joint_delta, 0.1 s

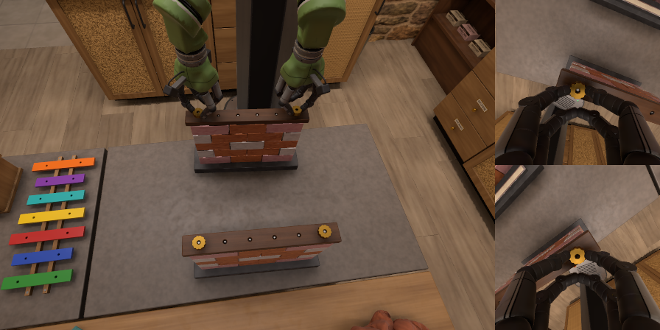R joints -14 15 72 15 46 -128 169, 585 -68 269, -1 0 -100, -32 -95 1, 19, tips 19 -17 145, 18 18 146, -18 5 141, -18 -5 141. L joints -5 -6 68 54 69 -158 -162, 522 157 268, 1 -1 -100, 56 -83 1, 18, tips 19 17 145, 18 -17 146, -18 -5 141, -18 5 141. Torso joints 821. Base. Camera 999 124 782, -47 -8 -88, -21 98 2

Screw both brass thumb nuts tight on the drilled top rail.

R499499507494498503524486t500526487i500462479m500477486r500523486 L500502498501513482456485t500475488i500536480m500522487r500478487 B500500500
